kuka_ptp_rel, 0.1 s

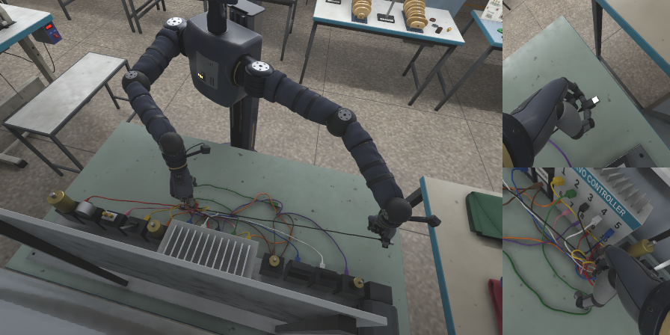R joints 84 -19 -91 58 -104 60 -142, 477 284 81, -23 0 -97, 69 71 -17, 43, tips 16 7 118, 16 86 119, 6 43 74, -10 41 66, -22 40 59. L joints 94 98 -110 40 -93 78 -31, 165 887 57, 37 38 -85, 84 26 48, 5, tips 18 -33 106, 18 -60 108, 7 -45 63, -10 -44 55, -22 -42 51. Torso joints 650. Base. Camera 684 677 862, -46 -34 -82, -65 76 5

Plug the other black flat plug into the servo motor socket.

R: PTP_REL {A1 0.03, A2 0.22, A3 0.03, A4 0.18, A5 0.04, A6 0.01, A7 -0.05}
R: GRIP(42.1)
R: SET_index({index_x -1.0, index_y -0.4, index_z 1.0})
L: PTP_REL {A1 -0.04, A2 0.17, A3 0.27, A4 0.49, A5 -0.29, A6 0.12, A7 0.33}
L: GRIP(0.0)
